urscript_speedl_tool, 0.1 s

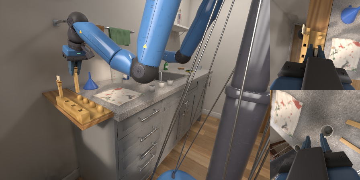R 60 195 1026, -34 87 -36, -2 37 93, 35. L -292 105 609, -33 90 29, 66 0 75, 17. Base. Camera 1199, 0 31 95, 100 -1 0

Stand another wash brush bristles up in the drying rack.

speedl(in_tool([-0.031, 0.064, -0.027, -0.17, -0.36, -0.60]), a=5) # right
rq_move(161) # right
speedl(in_tool([-0.001, -0.055, 0.007, 0.00, 0.00, 0.00]), a=5) # left
rq_move(254) # left
set_base([0.000, 0.000, 0.00])
